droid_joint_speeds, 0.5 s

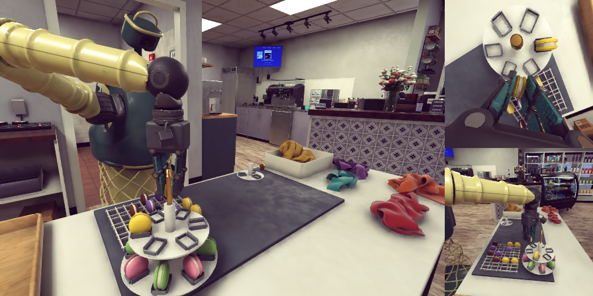R joints 122 46 55 93 112 79 92, 797 -315 976, -1 0 -100, -81 -59 1, 21. Torso joints 556. Camera 1190 -568 1180, -66 71 -24, 73 68 2

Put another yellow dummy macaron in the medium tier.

[-0.07, -0.10, -0.02, -0.13, 0.02, -0.05, 0.17, 1.00, 0.000]
